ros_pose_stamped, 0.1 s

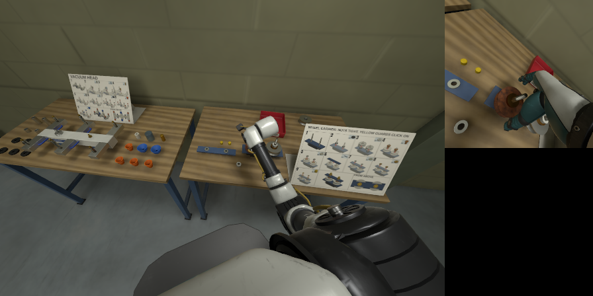R 499 -388 103, 0 0 -100, 88 -48 0, 96, tips 15 -12 123, 24 106 124, 6 106 125, -10 40 66, -21 39 60. Base. Head -22 50. Camera 63 -33 692, 59 -24 -77, -37 -93 0
pose: {position: {x: 0.4991, y: -0.3880, z: 0.1027}, orientation: {x: 0.860, y: 0.511, z: 0.002, w: 0.002}}
gripper: {position: 0.0960}
thumb: {thumb_x: 0.0147, thumb_y: -0.0117, thumb_z: 0.1227}
index: {index_x: 0.0236, index_y: 0.1061, index_z: 0.1242}
middle: {middle_x: 0.0061, middle_y: 0.1060, middle_z: 0.1255}
ring: {ring_x: -0.0101, ring_y: 0.0401, ring_z: 0.0662}
little: {little_x: -0.0214, little_y: 0.0391, little_z: 0.0595}
base: {forward: 0.0000, left: 0.0000, turn_left: 0.000}
head: {pan: -0.384, tilt: 0.872}

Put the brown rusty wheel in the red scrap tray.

pose: {position: {x: 0.4986, y: -0.3876, z: 0.0955}, orientation: {x: 0.860, y: 0.511, z: 0.002, w: 0.002}}
thumb: {thumb_x: 0.0147, thumb_y: -0.0118, thumb_z: 0.1226}
index: {index_x: 0.0235, index_y: 0.1063, index_z: 0.1243}
middle: {middle_x: 0.0060, middle_y: 0.1062, middle_z: 0.1254}
ring: {ring_x: -0.0101, ring_y: 0.0402, ring_z: 0.0665}
little: {little_x: -0.0212, little_y: 0.0393, little_z: 0.0591}
base: {forward: 0.0001, left: -0.0002, turn_left: 0.000}
